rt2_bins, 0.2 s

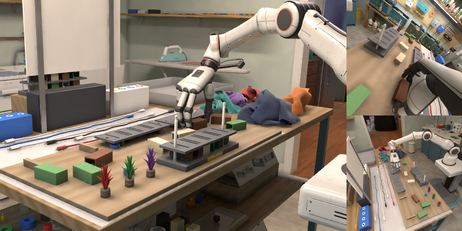R 697 -187 892, 0 0 -100, 11 99 0, 90, tips 21 11 177, 34 122 178, 9 122 178, -14 57 94, -30 55 85. Base. Camera -74 975 1233, 59 -78 -23, -79 -61 3

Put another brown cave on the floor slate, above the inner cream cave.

0 128 128 124 128 128 128 86 128 128 128 128 128 128 128 128 128 128 128 128 128 128 128 128 128 128
